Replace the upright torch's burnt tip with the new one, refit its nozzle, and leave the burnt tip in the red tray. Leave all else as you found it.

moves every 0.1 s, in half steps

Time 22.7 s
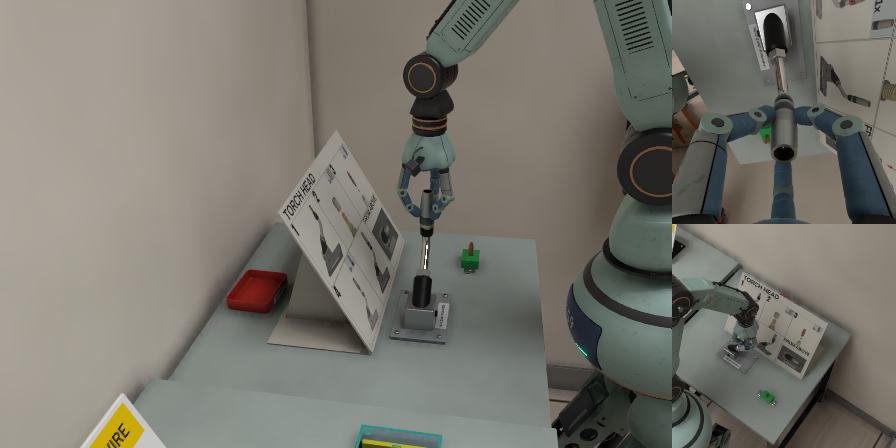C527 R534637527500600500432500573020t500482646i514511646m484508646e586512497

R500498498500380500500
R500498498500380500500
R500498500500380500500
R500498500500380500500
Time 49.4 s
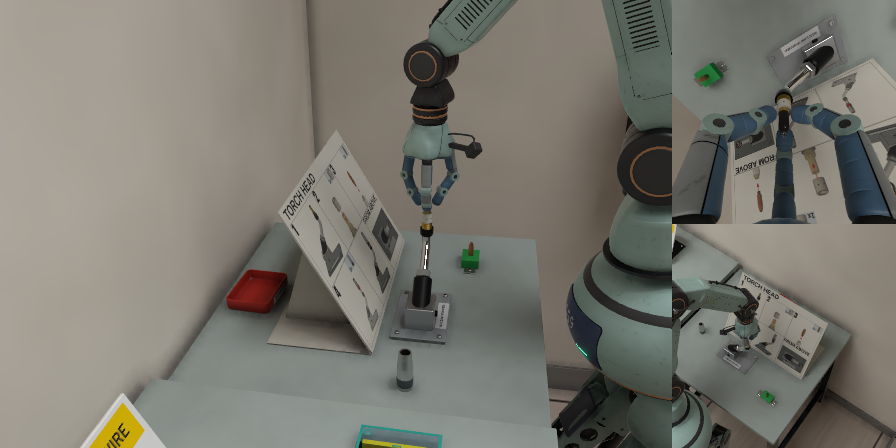C527 R534633527500600500402500479018t500483646i515508647m485509647e589511496

R500500500500620500500
R500500500500618500500
R500500502500618500500
R502500502500620500500
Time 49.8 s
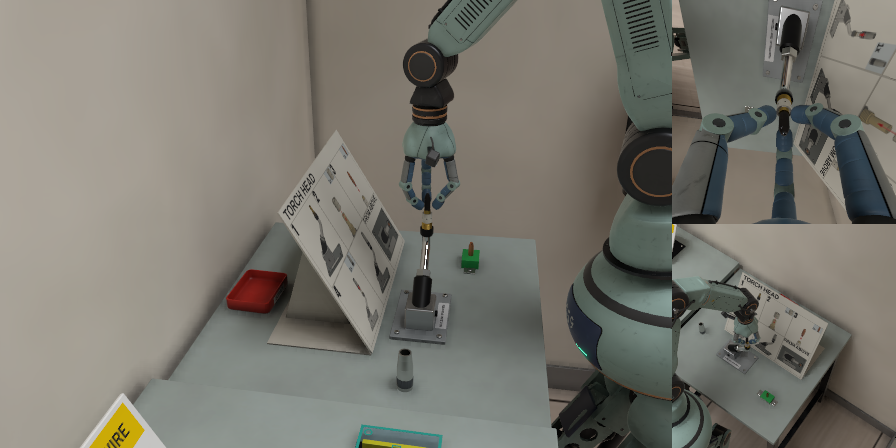C527 R534633527500600500423500563019t500482646i515508647m485509647e589511496

R502500500500620500500
R500498498500618500500
R500498498500618502500
R500500500500620502500
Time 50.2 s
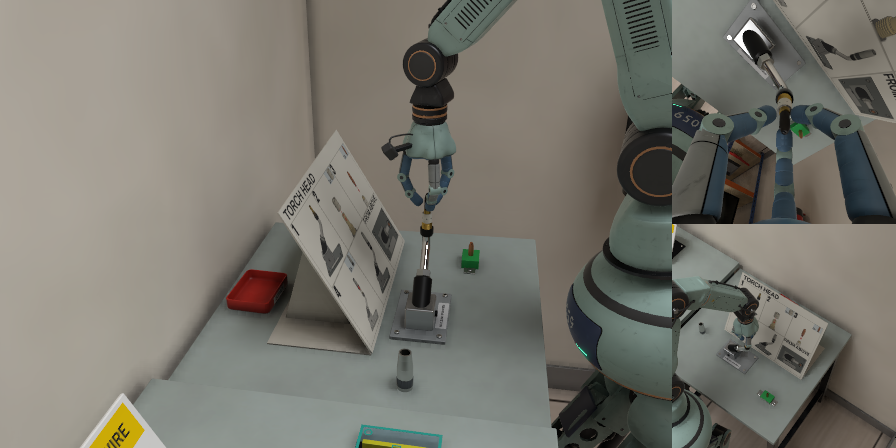C527 R534632527500600500501500600019t500482646i515508647m485509647e590511496

R500502500500620500500
R498502500500618500500
R498500500500618500500
R500500500500618500500
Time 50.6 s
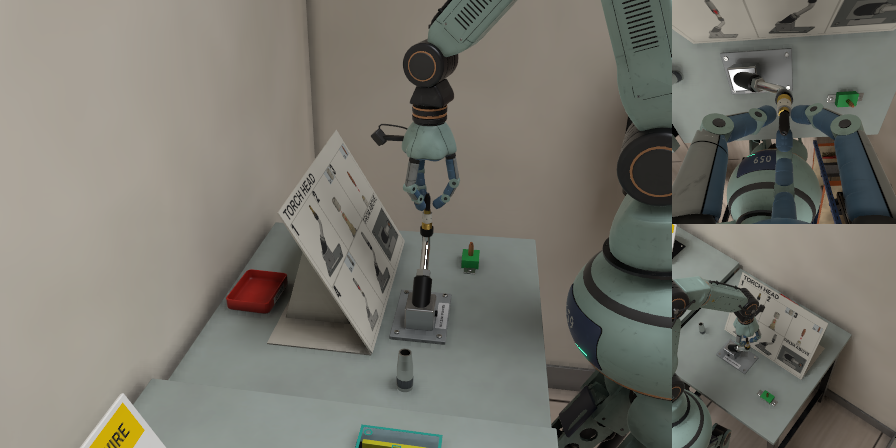C527 R533633527500600500579500561019t500482646i515508647m485509647e589511496

R500500500500620500500
R500500500500620500500
R500498500500612500500
R500498500500570500500
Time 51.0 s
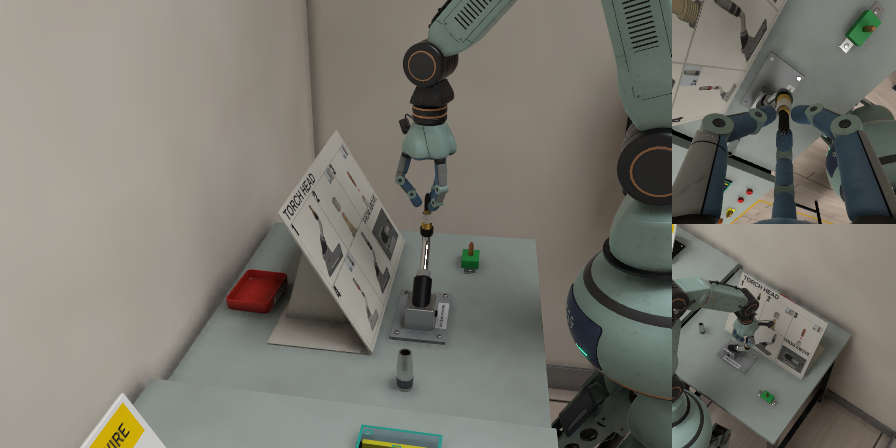C527 R533633527500600500598500478019t500482646i515508647m485509647e589511496

R500500500500524500500
hold
hold
R500500500500496500500t500504500i496498500m504497500
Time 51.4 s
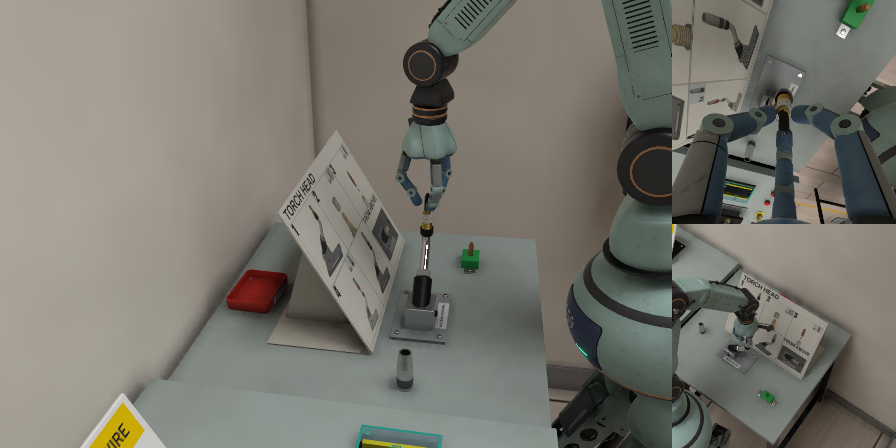C527 R533633527500600500595500468019t500482646i515508647m485509647e589511496

R500500500500494500500
R500500500500494500500t500504500i496498500m505497500
R500500500500484500500t500504500i495498500m505497500
R500500500500446500500t500504500i496498500m505497500
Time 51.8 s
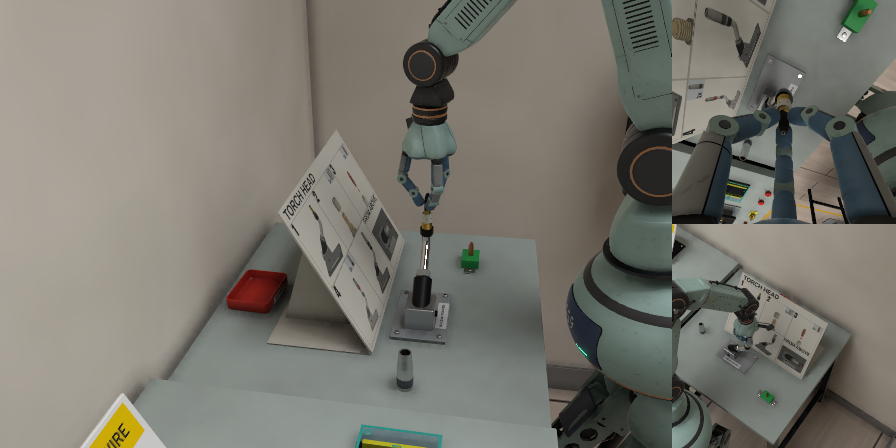C527 R533633527500600500597500475009t500487646i511506647m489506647e589511496

R500500500500404500500t500504500i499500500m501500499
R500500500500386500500t500502498i496497497m506498496
R500500500500382500500t500505497i492494495m510495494
R500500500500382500500t500508495i488492492m514493492
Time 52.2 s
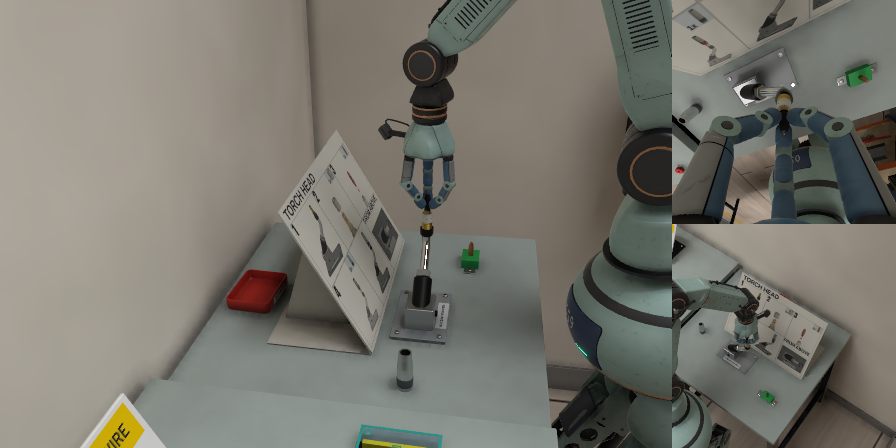C527 R533633527500600500586500551007t500488646i510506647m490505647e589511496

R500500500500380500500i489493493m513494493
R500500500500380500500m512494493
R498500500500380500500
R500500500500382500500
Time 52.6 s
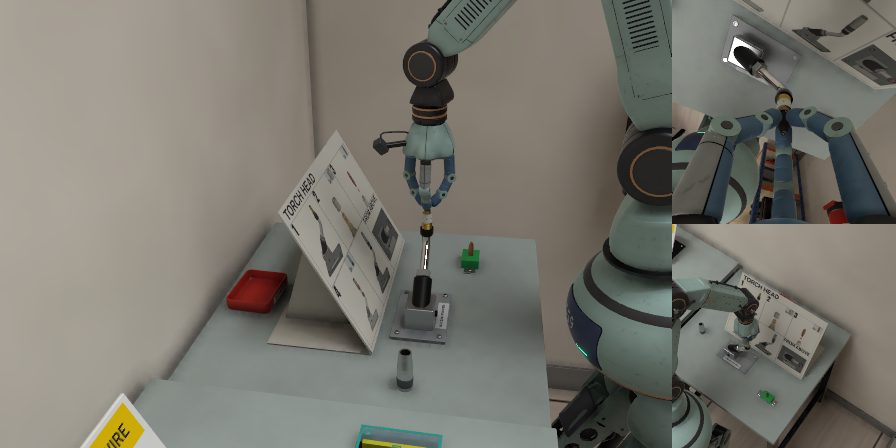C527 R533633527500600500514500599006t500489646i509506646m491505647e589511496

R500500500500380500500i490493494
R500500500500380500500
R500498500500380500500
R500498500500382500500
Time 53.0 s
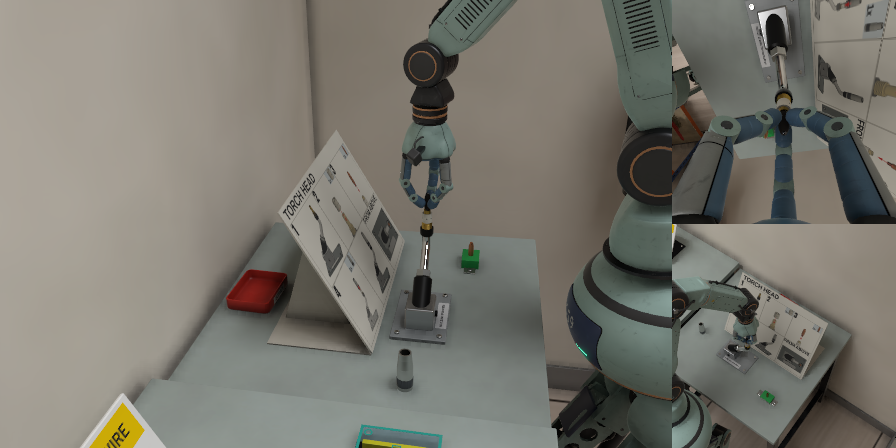C527 R533632527500600500430499572006t500489646i509506646m491505647e589511496

R500498500500382500500
R500498500500380498500
R500500500500380498500
R502500500500380500500
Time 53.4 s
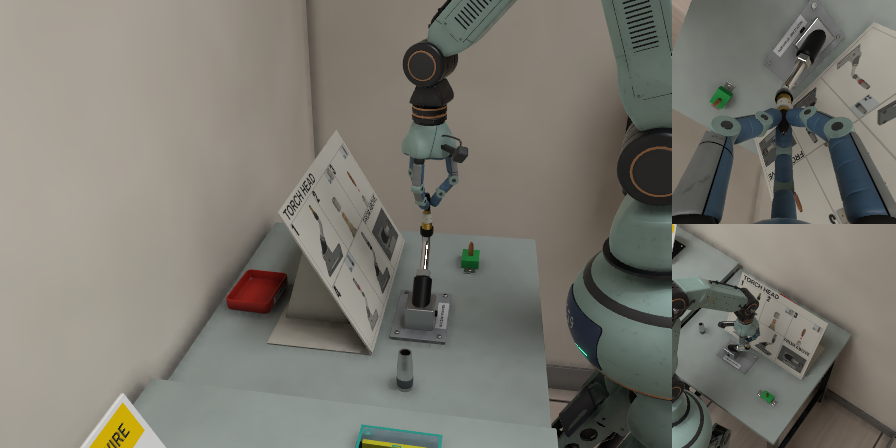C527 R533633527500600500400500491006t500489646i510506646m491505646e589511496

R502498500500380500500
R502500500500380500500
R502500500500380500500
R502498500500382500500
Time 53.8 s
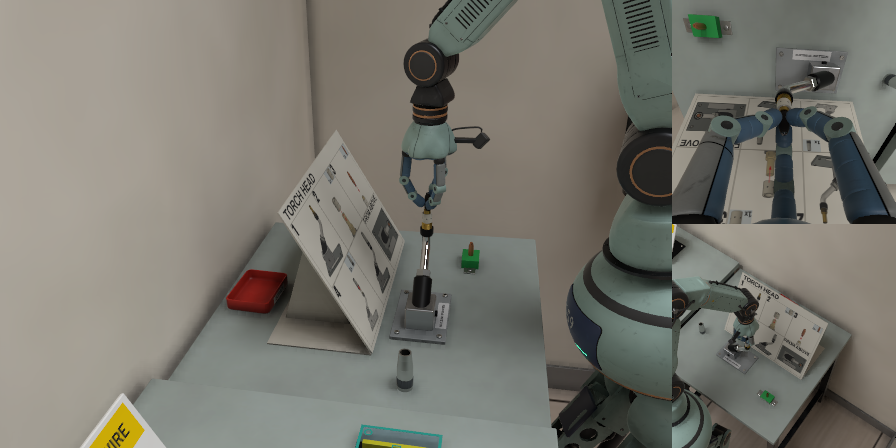C527 R533632527499600500446500416006t500489646i509506646m491505647e590511496

R500498500500382498500
R500500500500382500500
R500500500500380500500
R502498500500380500500
